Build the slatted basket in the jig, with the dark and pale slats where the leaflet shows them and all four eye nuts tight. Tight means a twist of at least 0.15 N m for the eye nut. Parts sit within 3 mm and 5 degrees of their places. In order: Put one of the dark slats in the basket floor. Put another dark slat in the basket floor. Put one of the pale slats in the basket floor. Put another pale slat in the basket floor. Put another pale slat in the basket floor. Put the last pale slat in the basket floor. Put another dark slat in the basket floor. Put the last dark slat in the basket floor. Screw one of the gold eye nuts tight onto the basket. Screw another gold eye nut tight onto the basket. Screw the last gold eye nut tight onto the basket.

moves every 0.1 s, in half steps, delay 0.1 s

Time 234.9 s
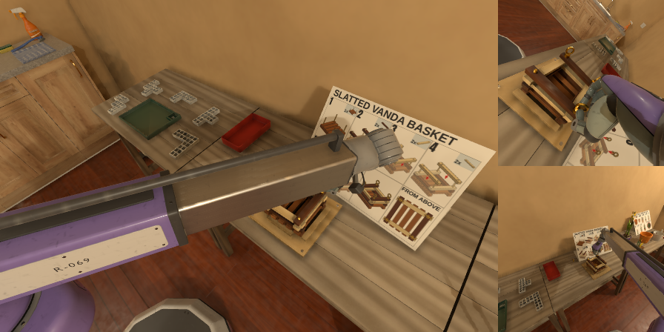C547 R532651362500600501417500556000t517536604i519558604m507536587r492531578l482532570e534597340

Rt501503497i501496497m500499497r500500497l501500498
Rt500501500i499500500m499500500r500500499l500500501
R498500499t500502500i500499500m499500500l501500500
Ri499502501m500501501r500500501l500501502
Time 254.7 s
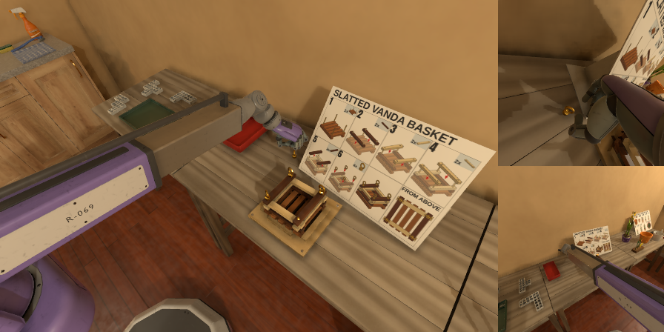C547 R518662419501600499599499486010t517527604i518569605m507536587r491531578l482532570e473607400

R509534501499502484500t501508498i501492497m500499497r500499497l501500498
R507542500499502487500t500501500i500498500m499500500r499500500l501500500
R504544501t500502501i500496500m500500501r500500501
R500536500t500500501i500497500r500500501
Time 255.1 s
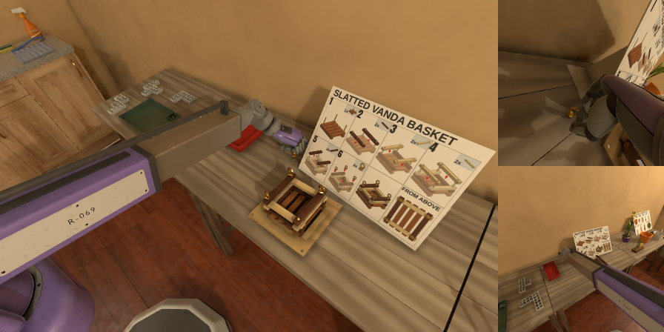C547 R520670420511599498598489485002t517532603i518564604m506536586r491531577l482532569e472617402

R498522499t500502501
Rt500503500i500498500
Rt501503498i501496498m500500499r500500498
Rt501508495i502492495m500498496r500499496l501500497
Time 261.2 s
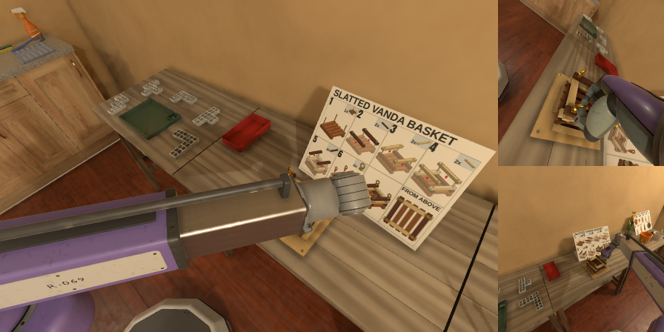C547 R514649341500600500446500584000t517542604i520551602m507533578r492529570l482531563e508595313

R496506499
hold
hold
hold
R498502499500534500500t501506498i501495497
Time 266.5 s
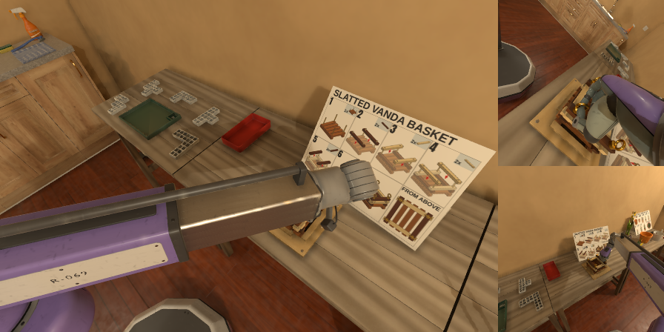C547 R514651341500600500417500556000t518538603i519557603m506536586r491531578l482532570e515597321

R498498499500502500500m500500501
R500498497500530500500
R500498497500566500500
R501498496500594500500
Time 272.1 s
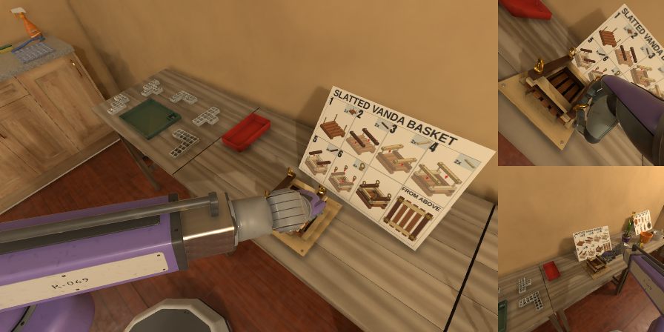C547 R513651340498600499561502579000t517537604i519559604m506537587r491531578l482532570e477595309

R496498499500594497500t501504497i501496498m500498497r500499497l501500498
R497498500500592497500t501507496i501494497m500498496r500499496l501499496
R497498500498596496500i501494497m500498496r500499496l502499496
R497498500497606498500m500498496r500499496l502499496
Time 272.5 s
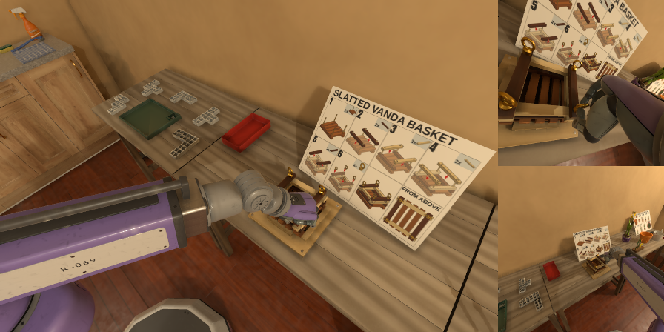C547 R512651339498600501598502521000t518538604i519557603m506535585r491531576l482532568e465595319

R497496500497612498500t500504498i501497498m500498496r500499496l502500496
R497496500497618498500t500502499m500499496r500499496l501499496
R497496500498618499500t499501499i500499499m500499496r500499496l501500497
R499498502497608500500t500500499m500499496r500499496l500500499
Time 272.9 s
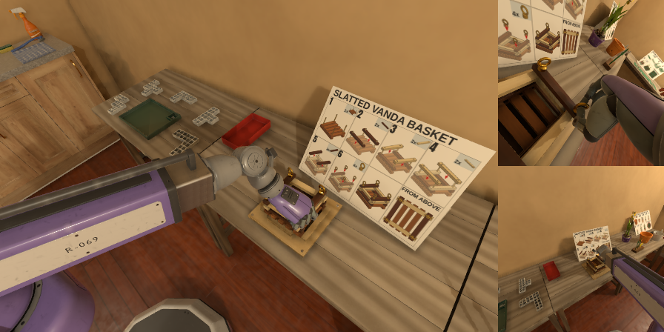C547 R512651340500600501583501444000t518540604i520556603m506533580r491530572l483531563e466595338

R500498500497574500500m500500499r500500498
R501498498497504500500t500501500m500500501r500500501l500500501
R501498498499438502500t501501500i501500500m500501503
R502498497499400502500t501500500i500501500
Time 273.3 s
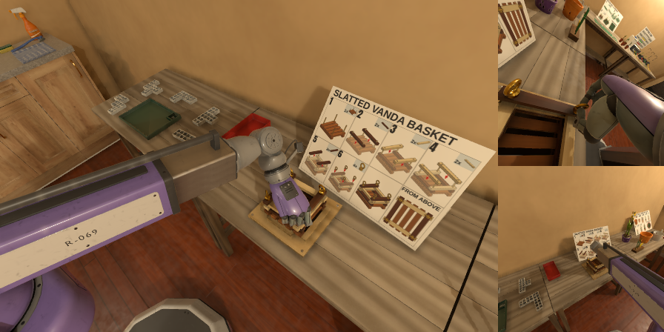C547 R512651340500600500555500416000t517539604i519556602m506533578r492529571l483531561e472596345

R502500497500384500500t501498500i500503501m500501502r500501502l500500502
R502498497501382498500t500494502i499506502m500501504r500501503l500501505
R501498498501388498500t499492500i498509502m500501504r500501503l499501506
R501498498501394498500t499490499i498511502m500501504r500501503l499501505
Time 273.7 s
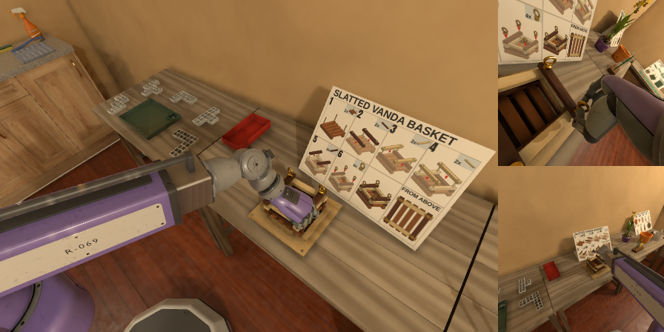C547 R512651340499600499596501473000t518537604i519559603m506534581r492530573l483531564e464595331

R503496500503402500500t498491500i498510501m500501503r500501503
R504496498504408498500t499492502m500501503l500501502
R506496499504406498500t500495501m500501502l500501502
R504498501503404500500t501503500i500498500l500501502
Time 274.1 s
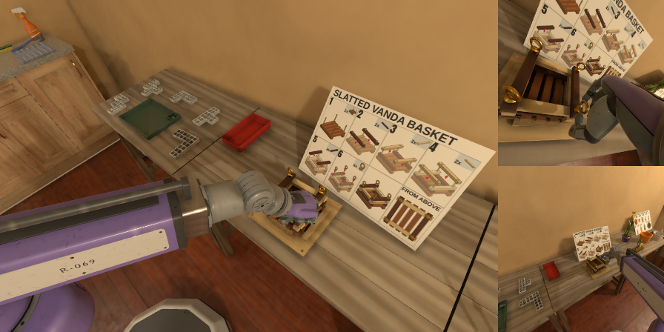C547 R513651340499600499589501545012t516526604i517571605m507535585r492531577l482532569e467595315

R505498504502394501500t501506499i501495500
R503498502502384501500
R502498504504378501500t500501500i500495500
R502498504503380502500t500497500i501495499
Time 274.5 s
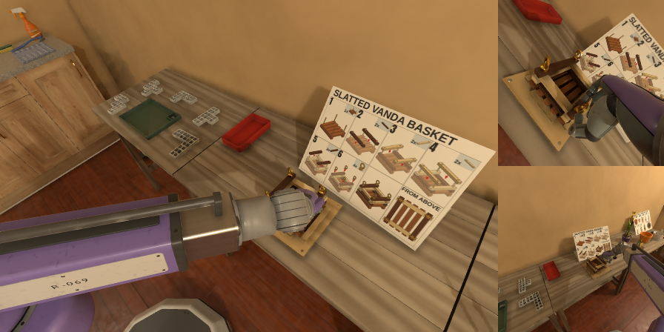C547 R513651340500600498533502594008t517528604i518568605m507536586r492531578l482533570e484595307

R502498504502380501500i501495499
R500498503500380503500i501495499
R499498502500390503500i501495499
R499498502500408503500t500501500i500499500
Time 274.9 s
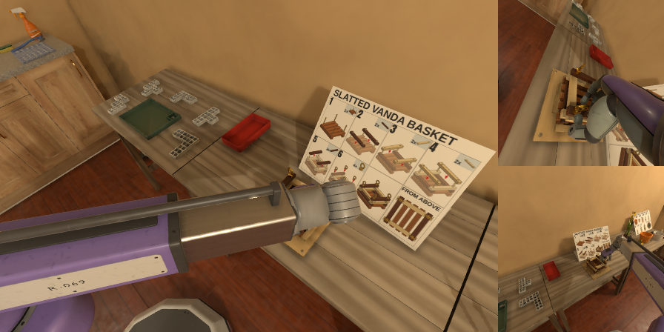C547 R514651341501600500440501580008t517526604i519561604m507536586r492531578l482533570e510596316

R499498502500446503500t500507498i500496498m500500499r500500499l501500500
R500498500498480503500t500502500i500499500m500501501r499500500l500500501
R498498499t500503500i500498500
Rt500504500l500500501
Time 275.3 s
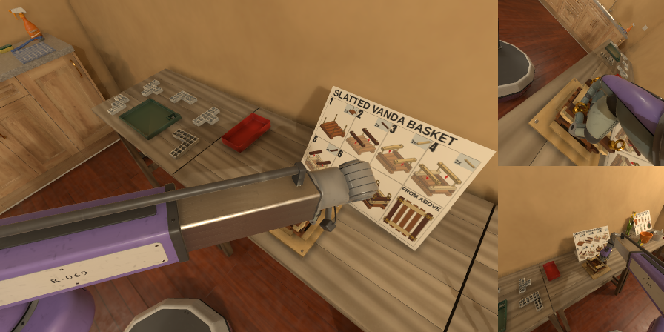C547 R513651341500600500417500556003t517530604i519558604m507536586r491531578l482532570e515597321

Rt500505500
Rt500505500
R500498500500510500500t500505500
R500498500501544498500t501503499i501497498m500499499l501500500
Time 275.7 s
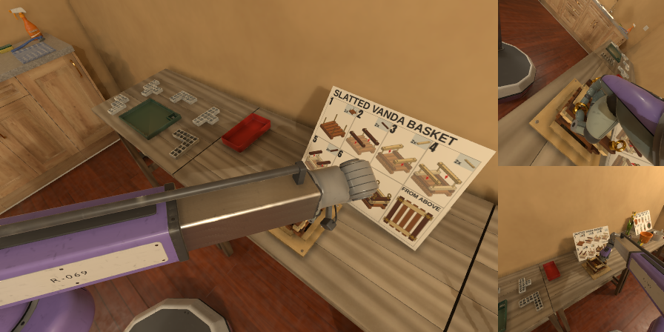C547 R513651341500600500417500556000t517534604i519558604m507537587r491531578l481532571e515597322

R500500497501580498500t501508495i502491494m500498496r501499496l502499497
R499500494500604500500t500500501i500501500m499500500r501500500l501500500
R499498494500614500500t500501500m500501501
R499498494501620498500t500499501m500501502r500501501l500501502
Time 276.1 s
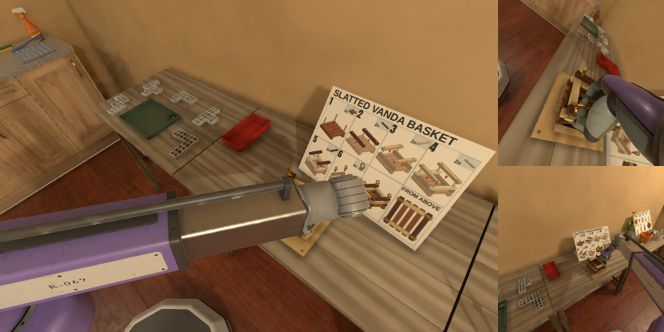C547 R514651341500600499455500589000t518540602i520553601m506535585r492531577l482532569e506596312

R498500496501622498500t501499502i499504503
R496500495500622497500t501498503
R496500495500616497500
R495500496500608497500t502497503
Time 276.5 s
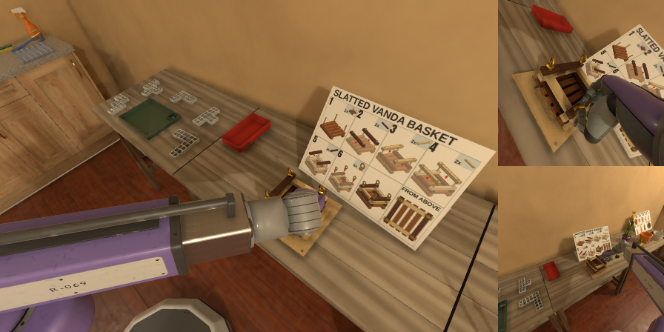C547 R514651340499600499550501587000t516540602i519558604m506536587r492532578l482532570e478595308

R494500498500600497500t502497503
R493502500500596497500
R494502501500592497500t503496503
R496502502497594498500t503496504
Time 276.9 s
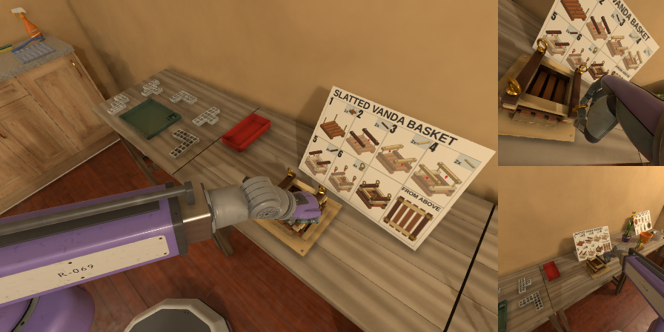C547 R513651339498600500592501540000t516540603i519559604m506536587r492532578l482532570e467595316

R496502502497604498500
R496502502497616498500t503495504i500499499
R496502502497622498500
R498500503497620498500
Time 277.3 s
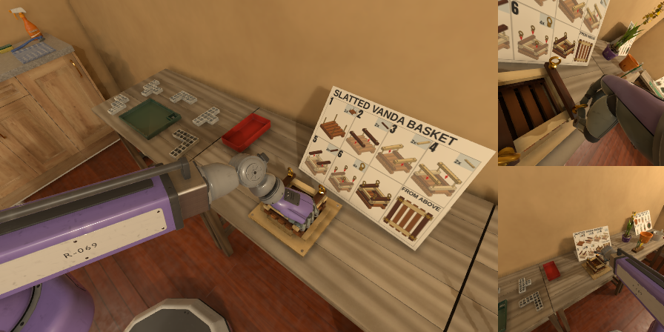C547 R512651339499600501589501455000t518539603i519559604m506536587r492532578l482532570e466595337

R498500503497606500500t502495504
R499502504497580500500t502492504i499502500
R502502501497512500500t501488503i498506501
R503502500499442502500t501485503i497510501
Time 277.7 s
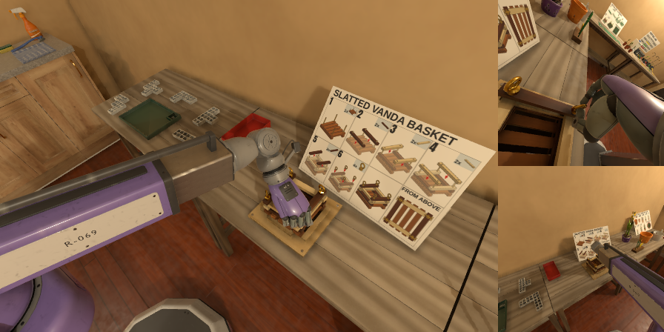C547 R512651340501600501544500410000t519535606i519560604m506536587r492532578l482532570e475596348

R502500497499402502500t499491499i498511501
R502498497500386500500t498495499i499508501
R502498497500384500500t498499497
R501498496501386498500i500502500
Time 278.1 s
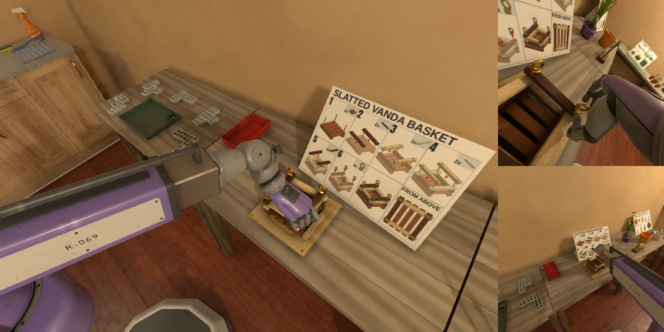C547 R512651340499600500587501451015t518523606i517571605m506536587r492532578l482532570e466595337

R502498497502392497500
R502496497502402497500
R504498498501406498500
R503498500503406500500
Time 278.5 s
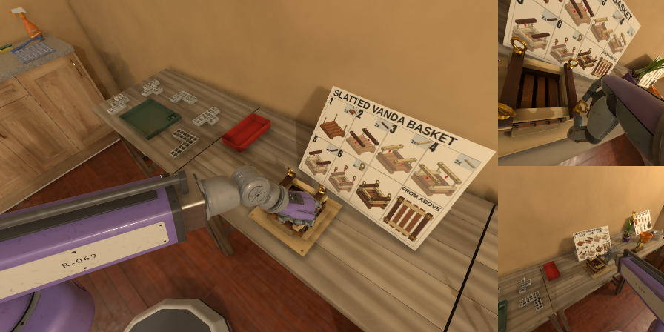C547 R513651339499600499596501527016t517523604i517573605m506536587r492532578l482532570e465595319

R503498500503402500500t500501500i500498500
R503498502503394500500t500505500i500495500
R505498504503386500500
R504498505503380502500i501495499
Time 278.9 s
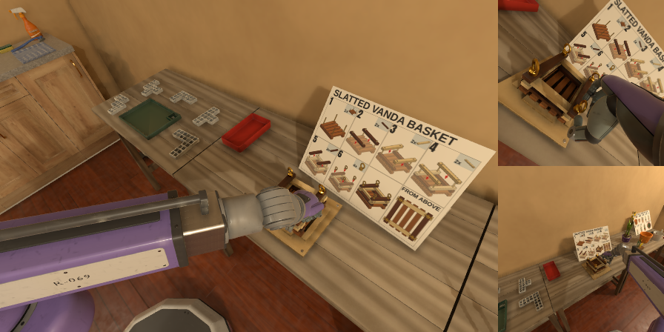C547 R513651340500600498555501584014t517524604i517571605m506536587r492532578l482532570e477595308

R502498504503380502500i501495499
R500498503502380501500t501502500i501495499
R497498500500382503500t500502500i500495500
R496498502500388503500t500503500i500496500
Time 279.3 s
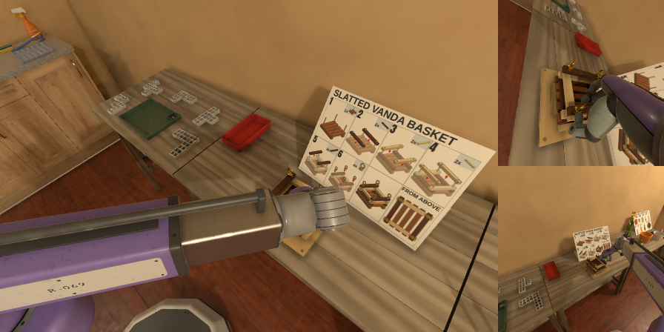C547 R513651341502600500461501592006t518529604i518564604m506536587r492532578l482532570e506596312

R499498502500404503500t500503500i501495499
R499498502499440502500t500504500
Rt500504500
R498498499499496502500t500504500
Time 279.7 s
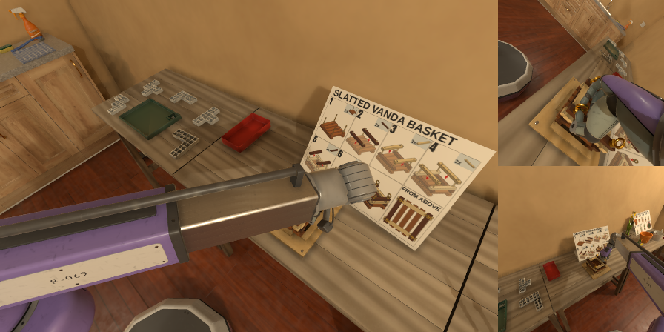C547 R513651341501600500417500557000t517533604i519558604m506536587r492532578l482532570e514596321

Rt500504500
R498500499500504500500t500502500
R500500497500534500500t500502498i500496498m500500499r500499498l501500499
R501500498500570500500t500499500i499500500m500500501r499500500l500500501
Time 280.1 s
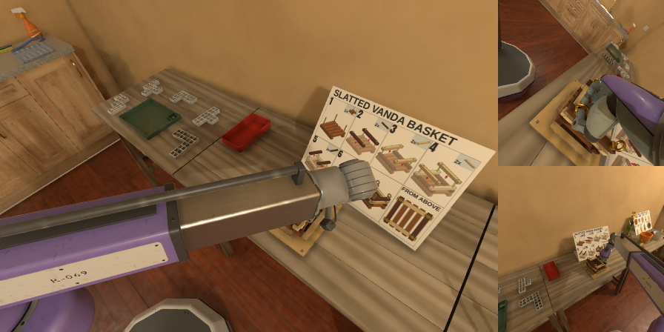C547 R513651341500600500418500557000t517537604i519558604m506536587r492532578l482532570e514596321

R501498496500596500500t500500499i500499500m500500501l500500501
R499498494500612500500t501501501i500501501l500500501
R498498496501620498500t501502500
R498498496501622498500i500501500
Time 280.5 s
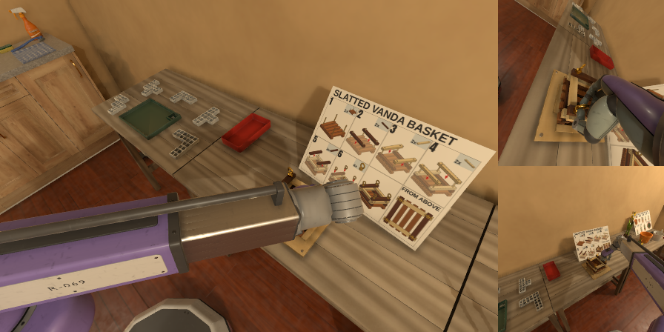C547 R514651340499600499479501598000t517537604i519557604m506536587r491532579l481532571e496596308

R498498496501620498500r500500499
R498498496500618497500t501503499
R497498498500612497500
R498498499500602497500t501501499
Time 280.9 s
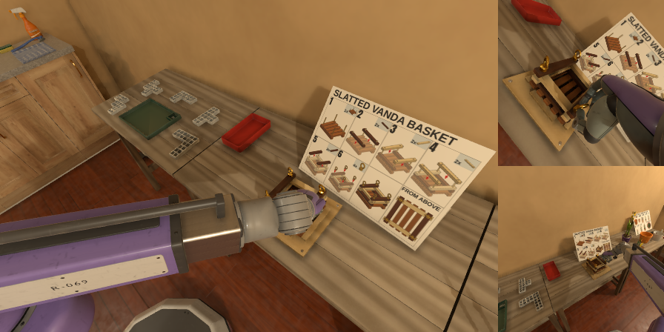C547 R513651340498600499553501585000t517537604i519559604m506536587r491532578l481532571e479595308

R497498500500596497500t500503498i500497499m500500498r500499498l501500499
R497498500498594496500t501505496i501495497m500498496r501499496l502499497
R497498500498594496500t501507496i501494496m500498496l502499496
R497498500500600497500t501506497i501494497m500498496r500499496l502499496
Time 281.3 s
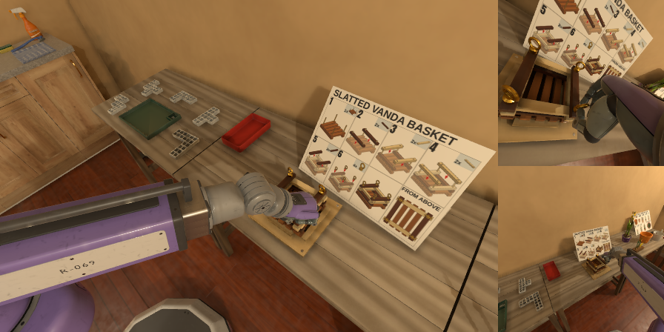C547 R513651339498600500596502528000t517538604i519558604m507536585r491531577l482532569e466595318

R500496500498608499500t500505498i500496498m500498496r500499496l502499496
R500496500497616498500t500503499i500498500m500498496r500499496l501499496
R500498500497618498500t499499500i499503502m500500499r500500499l501500499
R500498500497612500500t500498500i499504502m500503505r499501503l499502505
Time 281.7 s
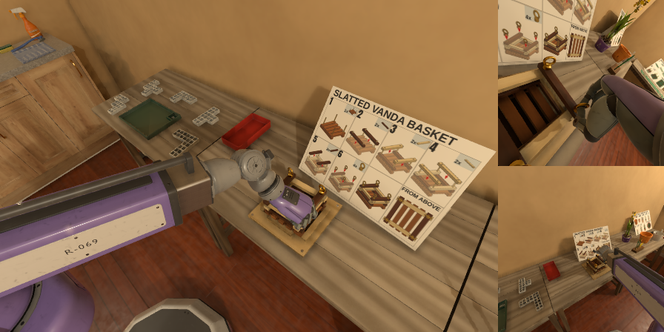C547 R512651340499600501588501453000t517540604i520554602m507533580r492530573l483530564e466595336

R500498500497600500500t501499500i499504502r500500504
R498500499497540500500t501496500i498508503r500501503
R500500497499466502500t501492500i498512504m500501503r500501502l500501502
R499500494499414502500t501489501i498516504l500501502
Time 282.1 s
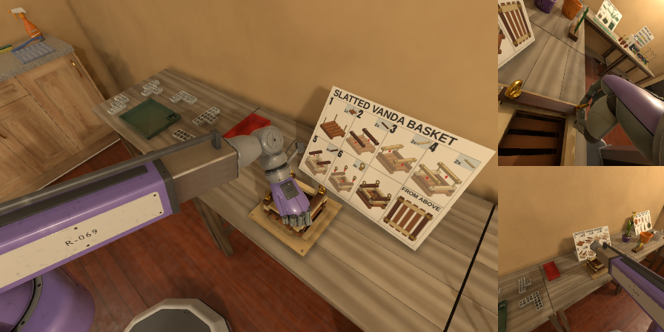C547 R512651340500600500549500413000t517536604i519557602m507536585r492531577l482532568e474596347

R502500494500390500500t500490501i498516503
R502498497500382500500t499492500i499508500m499501502
R503498500501382498500i499502499l500500501
R503500500501390498500
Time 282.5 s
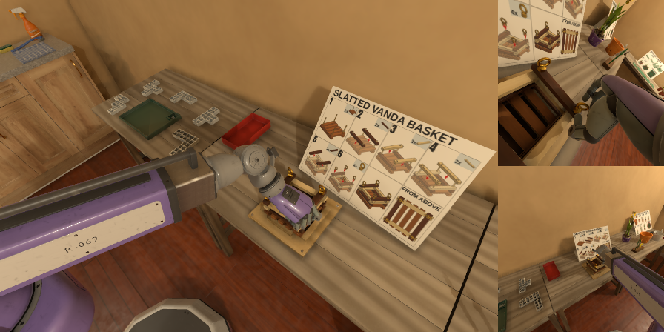C547 R512651340499600499593501462015t517525605i517574606m507536586r491532578l482533569e465595334

R504500498501400498500i500498500l500500501
R504498498503404500500i500499500
R503498500503406500500m500501502
R504498501504406498500
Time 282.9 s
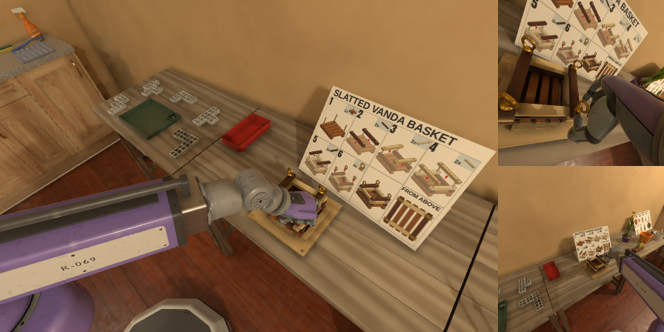C547 R513651339499600499593502537017t517523604i517573606m506536586r491532578l482532570e467595317

R504498501503398500500t501503500i501496500m501500500
R504498501503388500500t501505500i501495500
R503498502503382500500i501495500m500500499
R502496504503380502500i500495499
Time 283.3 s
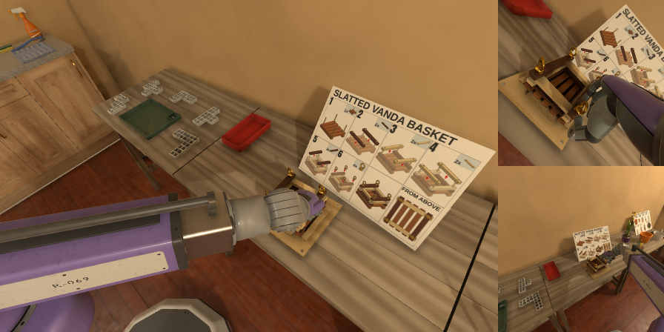C547 R514651340501600499533501594012t517526604i518569606m507536587r491532578l482532570e487596307

R502496504500380503500t500502500i500495499
R500498503500380503500t500502500i500495499
R499500502500386503500t500503499i501495499
R499498502500398503500t500503499i501495499
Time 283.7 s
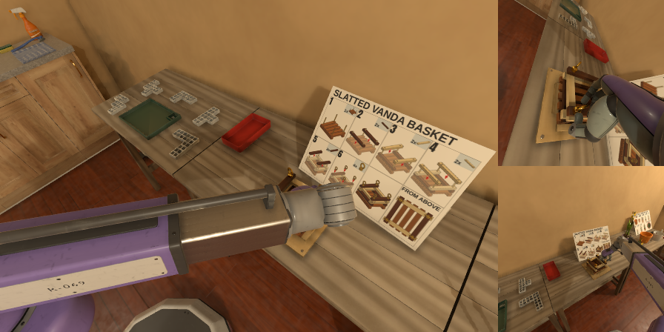C547 R514651341501600499458501591007t518529604i518564605m506537586r491532578l482532570e504596311

R499496502500426503500t500503500i501495499
R499498502500464503500t500503500
Rt500504500
Rt500504500
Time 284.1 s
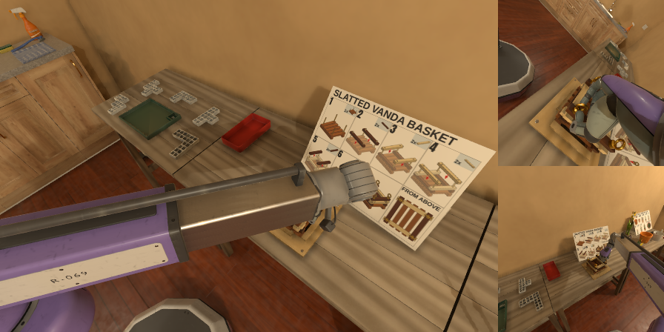C547 R514651341500600501418500557000t517533604i519558604m506537586r491532578l482532570e515597321

Rt500504500
R500498500500520500500t500500499i500498499
R501498498500554500500t501503497i501495497m500499498r500499497l501499499
R500500497498588499500t500502500i500501500m500500501r500499500l500500501
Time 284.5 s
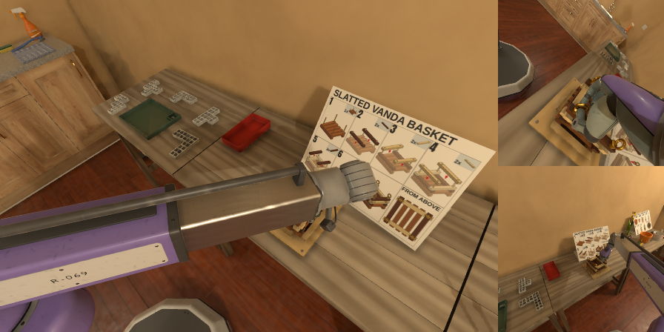C547 R514651341500600500420500561000t517537604i519557603m506537586r491532578l482532570e514597320

R500498497500608500500t500502500i500499500m500499500r500500499l501500500
R498498496500618500500i499503502m500500501r500500501l500501501
R499500494501620498500t501500501
R497502493501620498500t501499502l500500501
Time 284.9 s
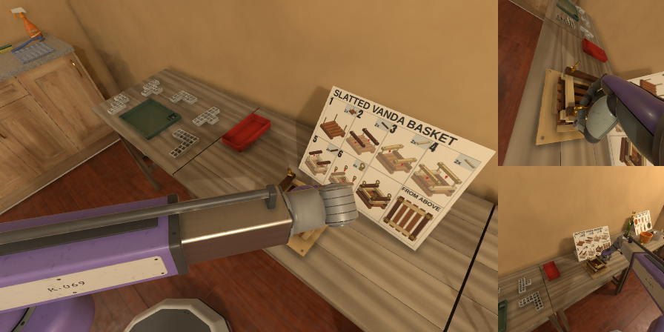C547 R514651341499600499481501598000t517539602i519556603m506536586r492531578l482532570e499596309

R496502495500620497500
R495500496500614497500t502498503
R495500496500606497500t503498504
R495500496500598497500t503497504
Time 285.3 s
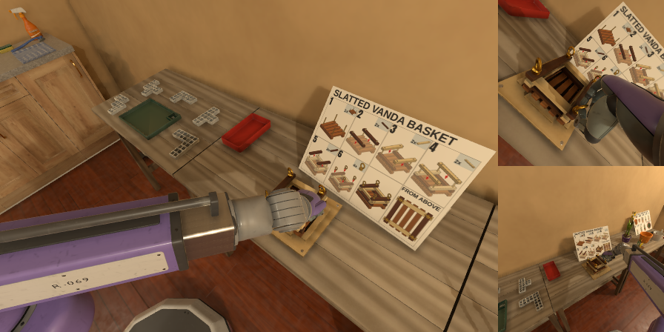C547 R514651339498600500570501572000t516540602i519558604m506536586r492531578l482532570e473595311

R494500498498596496500
R494500501498594496500t502496504
R493500503500596497500t502495504
R493502503498604499500
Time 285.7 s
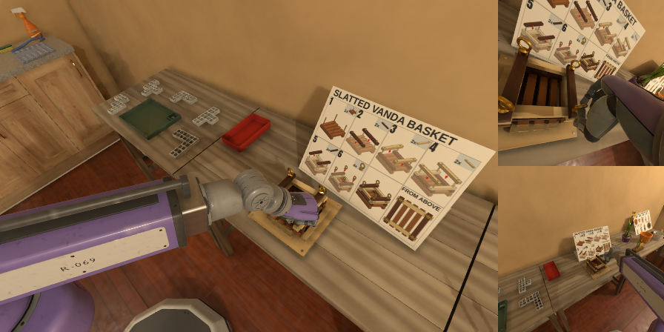C547 R513651339499600500598501518000t517540603i519559604m506536586r492531578l482532570e465595320

R496502502496612499500t502495503i500499499
R498500503496616499500t502494504
R498500503497616498500i500498499
R499502504497606500500
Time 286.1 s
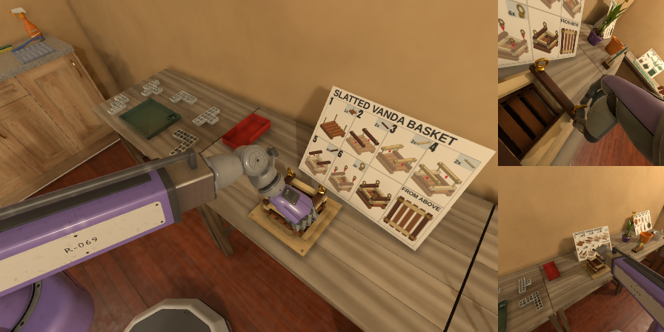C547 R512651339499600501575501434000t517538604i519558604m506536586r492531578l482532570e470595343

R499502504497568500500t503492503i500502500
R502502501497496500500t502488503i499507501
R501504498499432502500t501486501i498511501
R501502496499398502500t500487500i498512501
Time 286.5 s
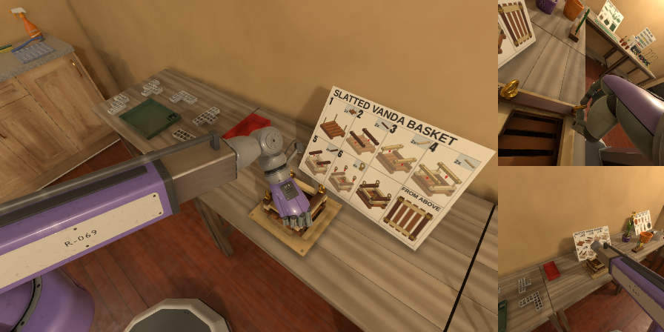C547 R512651340500600500557500418004t519530607i518562604m506536586r492531578l482532570e472596344

R502498497500386500500t499494500
R502496497501382498500t498499498
R502498497501386498500
R504498498502396497500
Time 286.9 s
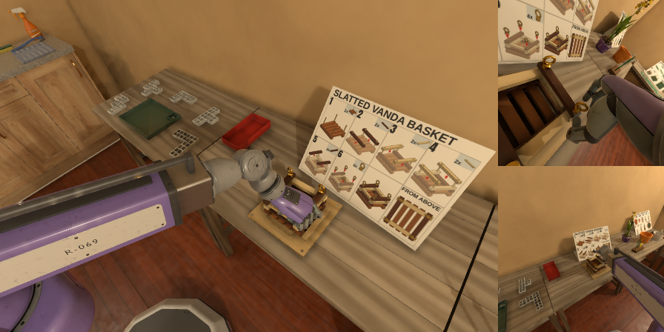C547 R513651339498600499599502485017t517522605i517572605m506536586r492531578l482532570e464595326

R504498498502404497500
R503496500501406498500
R503496500503404500500
R504498501503400500500t500502500i500498500
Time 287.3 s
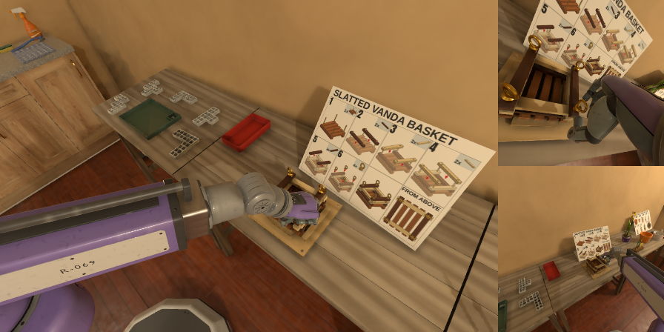C547 R513651339499600498589501545016t517523604i517572605m506536586r492531578l482532570e468595315

R503498502503392500500t501505500i501495500
R502498504502384501500
R500498503503380502500i501495500
R498500503503380502500t500502500i500495500
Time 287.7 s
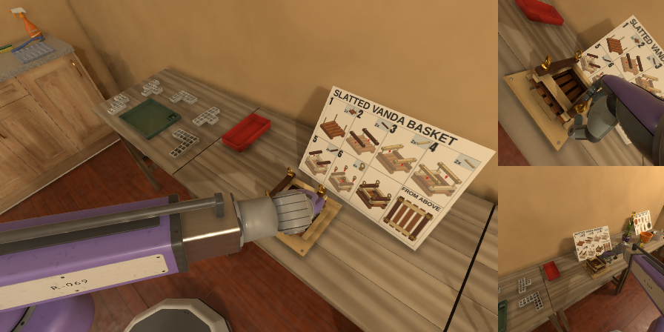C547 R514651340501600499521501598010t518527604i518568605m506536586r492531578l482532570e490596307

R499498504502378501500t500502500i500495499
R499498504500380503500t500502500i501495499
R499498502500392503500t500503500i501495499
R499498502500410503500t500503500i501495499
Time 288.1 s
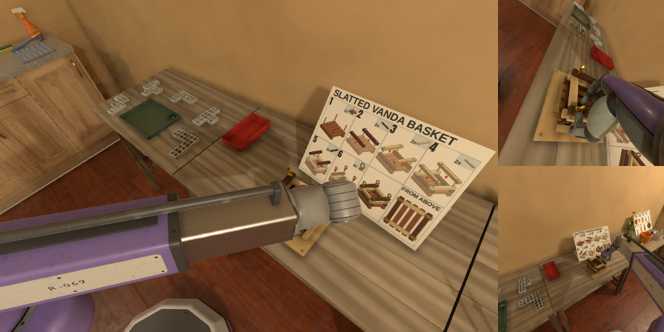C547 R513651341501600500448501585005t518529604i518563605m506536586r492531578l482532570e506596313

R497498500500448503500t500504500
Rt500504500
R498498499499496502500t500504500
Rt500504500
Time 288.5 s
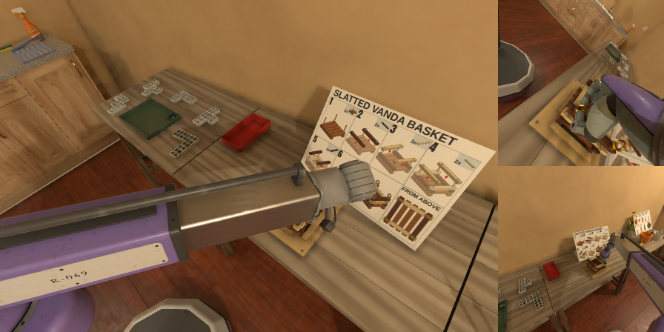C547 R513651341500600501417500556000t518534604i519558604m506536586r492531578l482532570e514597321

Rt500501500i500499500
R500500500500510500500t501503498i501495498m500500499r500500498l501500499
R500500500500542500500t500501500i499500500m500500501r500500499l500500501
R501500498498576499500t500503498i500497498m500500499r500500499l501500500
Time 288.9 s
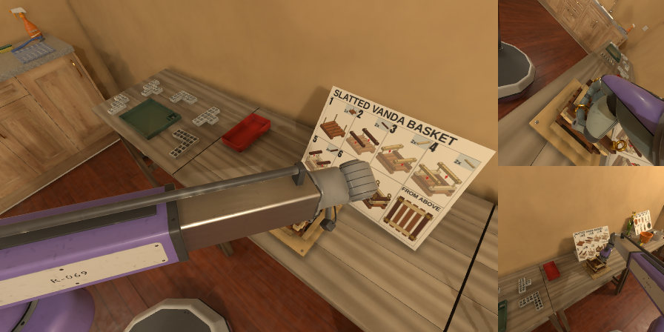C547 R513651341500600500419499558000t518537604i520557603m506536586r492531578l482532570e514597321

R500498497500600500500t499501500i499502501m500500501l500500501
R500498497501612498500
R499498494501620498500
R499498494501620498500t501502499i500501500
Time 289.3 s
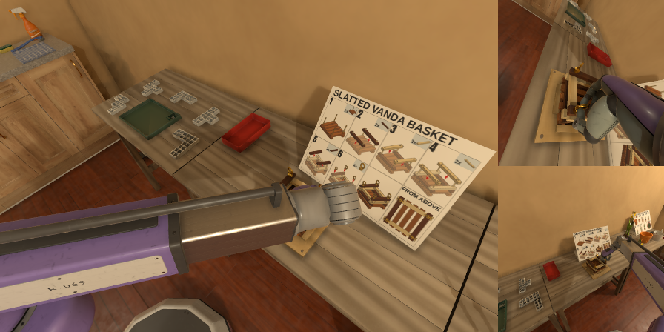C547 R514651341499600499483500599000t516537605i519557604m506536587r492531578l482532570e496596308

R498500496500622497500
R495500496500620497500
R495498496500610497500t502502499
R496498499500602497500t502502499
